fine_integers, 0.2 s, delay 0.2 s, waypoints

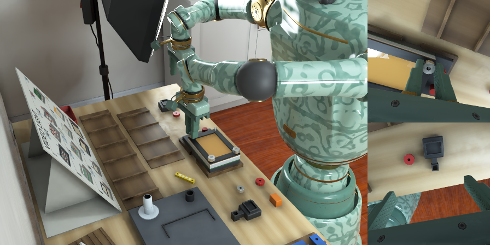R 347 -366 118, 1 0 -100, 2 -100 0, 110. L 416 -133 69, 0 0 -100, 14 -99 0, 18. Base. Camera 871 808 825, -34 -75 -57, -91 42 -1
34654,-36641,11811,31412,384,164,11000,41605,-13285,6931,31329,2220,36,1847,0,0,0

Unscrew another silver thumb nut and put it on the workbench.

34665,-36608,11831,31396,390,83,11000,41568,-13191,7292,30717,6981,64,1046,23,-1,0
